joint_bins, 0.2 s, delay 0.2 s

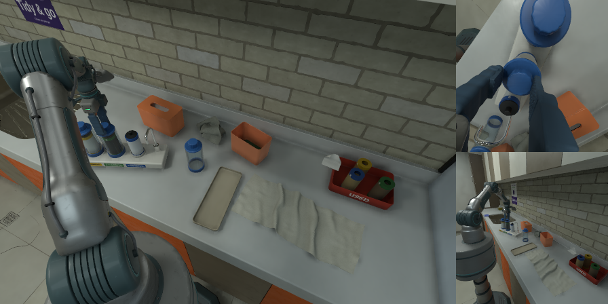R joints -55 52 73 0 54 109, 419 562 204, 1 1 -100, 81 59 1, 50. Torso joints 391. Base. Camera 49 -263 901, 56 33 -76, 53 -85 1

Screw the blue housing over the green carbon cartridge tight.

128 128 128 129 129 127 157 128 128 128 128
